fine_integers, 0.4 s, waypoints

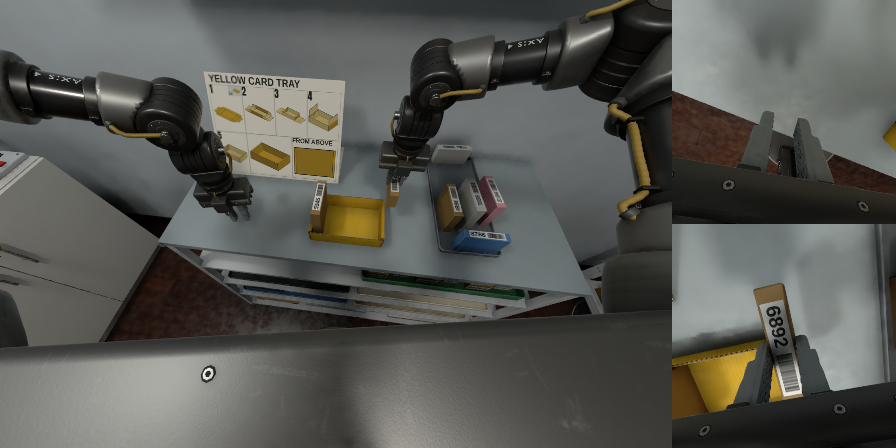R 544 -189 123, 14 -2 -99, -17 -99 0, 24. L 462 231 97, 0 0 -100, 3 -100 0, 22. Base. Head -3 58. Camera 119 -3 588, 53 -3 -85, -5 -100 0
54392,-18928,12251,31115,-2653,2218,2387,46188,23147,9678,31377,405,-18,2159,0,0,0,-520,10137

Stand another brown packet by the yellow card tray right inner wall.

46775,-12356,10893,31096,-2772,2196,1866,46175,23138,9683,31374,405,-11,2159,-1,0,-2,-514,10133
